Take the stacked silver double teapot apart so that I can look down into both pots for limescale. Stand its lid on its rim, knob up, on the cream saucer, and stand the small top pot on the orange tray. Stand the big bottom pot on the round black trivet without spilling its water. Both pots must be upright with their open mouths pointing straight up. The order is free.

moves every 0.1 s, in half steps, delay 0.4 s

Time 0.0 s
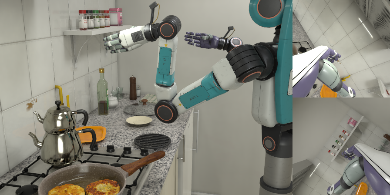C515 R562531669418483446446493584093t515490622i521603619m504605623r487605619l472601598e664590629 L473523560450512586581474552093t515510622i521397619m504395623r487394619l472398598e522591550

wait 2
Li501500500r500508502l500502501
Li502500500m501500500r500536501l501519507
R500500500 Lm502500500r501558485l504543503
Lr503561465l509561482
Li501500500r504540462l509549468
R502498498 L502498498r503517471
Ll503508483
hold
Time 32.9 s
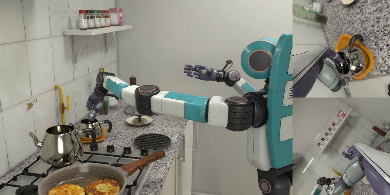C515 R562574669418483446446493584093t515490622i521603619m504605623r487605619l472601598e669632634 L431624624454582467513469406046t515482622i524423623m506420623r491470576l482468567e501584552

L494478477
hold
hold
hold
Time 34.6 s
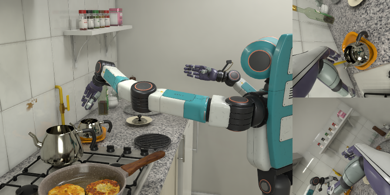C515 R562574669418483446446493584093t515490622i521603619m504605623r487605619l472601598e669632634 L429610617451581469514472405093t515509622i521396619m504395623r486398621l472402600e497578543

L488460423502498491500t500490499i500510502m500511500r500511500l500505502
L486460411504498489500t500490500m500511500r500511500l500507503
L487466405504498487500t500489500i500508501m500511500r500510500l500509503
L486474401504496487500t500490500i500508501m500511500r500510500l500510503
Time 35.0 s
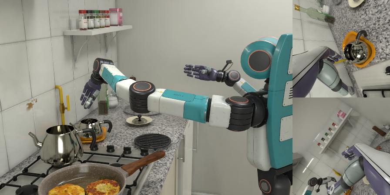C515 R562574669418483446446493584093t515490622i521603619m504605623r487605619l472601598e669632634 L428607612453583470513473405086t515503622i521403621m504402623r488401620l472407603e496578539

L486478401502496487500i500510501m500511500r500511500l500509502
L485482399502498487500t500494500i500511500m500505500r500504500l500504501
L485488399504498487500t500495500m500504500r500504500l500503501
L485496399503496485500t500498500i500494500m500501500r500503500
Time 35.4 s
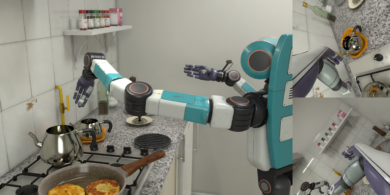C515 R562574669418483446446493584093t515490622i521603619m504605623r487605619l472601598e669632634 L426599592461587471512474404062t515491622i521413623m504416623r488415620l472415606e492575525

L485502399503496485500t501493499i500501500m500505500
L486514403503498485500t500503500m500501500
L485526409501498486500t499500500i500504499
L489532431502496489500t500496500i500497500m500499500e507506460
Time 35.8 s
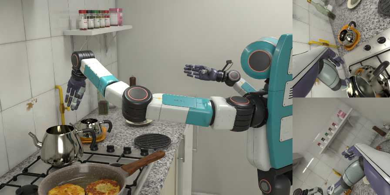C515 R562574669418483446446493584093t515490622i521603619m504605623r487605619l472601598e669632634 L423596570470591473512476404044t515483622i521424623m504424623r488422620l472422607e491576510

L494534454502496491500t500497500i500501500m500499500
L498520476
L499508494500500498500
L500500500
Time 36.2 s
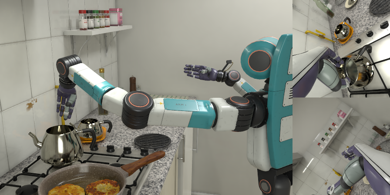C515 R562574669418483446446493584093t515490622i521603619m504605623r487605619l472601598e669632634 L420601550480595475511477403043t515483622i521424623m504425623r488425620l472423607e492578499

hold
L500500498t500499500i500503500m500502500r500503500l501502500
L499516492t500495500i500506500m500505500r500506500l501506500
L497532484i500506500m500505500r500506500l500504500
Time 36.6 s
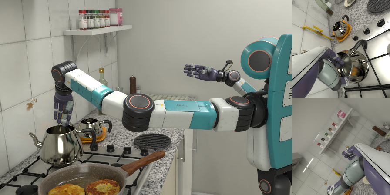C515 R562574669418483446446493584093t515490622i521603619m504605623r487605619l472601598e669632634 L419605546484596475512477403040t515479622i521425623m504425623r488425620l472423607e492579495

L496546478i500507500m500505500r500507500l500505500
L496554476t500496500i500506500m500505500r500507500l500506500
L495556474t500496500i500507500m500505500r500507500l500508500
L496554476t500496500i500507499m500505500r500507499
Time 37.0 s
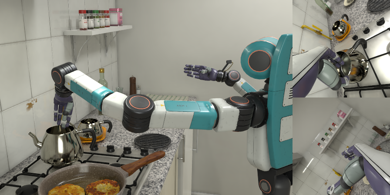C515 R562574669418483446446493584093t515490622i521603619m504605623r487605619l472601598e669632634 L419607545483595475512477403034t515477622i521429623m504428623r488429620l473427607e492579495

L498546478t500496500i500502500m500505500r500507499l500505500
L499534482t500495500m500505500r500506500
L500518488t500495500i500499500m500505500r500505500l500503500
Lt500495500m500505500r500504500l500503500
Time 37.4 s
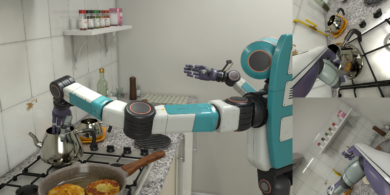C515 R562574669418483446446493584093t515490622i521603619m504605623r487605619l472601598e669632634 L418617540483595475512477403024t515473622i521435623m504433623r488436620l472433607e493583489

Lt500495500m500505500r500505500l500498500
L502500498t500495500m500505500
Lt499495500m500505500
Lt499495500m500505500r500500499l500498500
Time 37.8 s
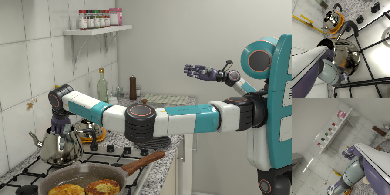C515 R562574669418483446446493584093t515490622i521603619m504605623r487605619l472601598e669632634 L417625537484596475512477403014t515467622i521436623m504440623r488444619l472438607e494585486

Lt500493497i500505499m500502499
Lt503479490i500514497m500504497
Lt505468481i499520494m500507495r501505498
Lt505466479i499518494m500509495r501506498l500501500
